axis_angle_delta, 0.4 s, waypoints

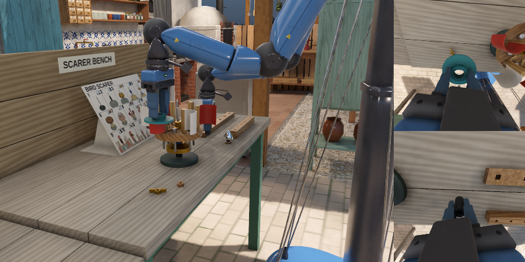R 496 -142 74, 0 0 -100, 3 -100 0, 23. L 557 309 237, 2 1 -100, -32 -95 -1, 40. Base. Camera 241 1270 464, 20 -94 -27, -98 -20 -2

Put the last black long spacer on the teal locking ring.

right position: 0.0 -0.4 9.2; rotation: 0.04 0.99 -0.11 0.1; gripper: 1.2
left position: 0.8 -15.4 2.8; rotation: -0.08 -0.05 1.00 15.3; gripper: 2.9
base: 0.0 0.0 0.0
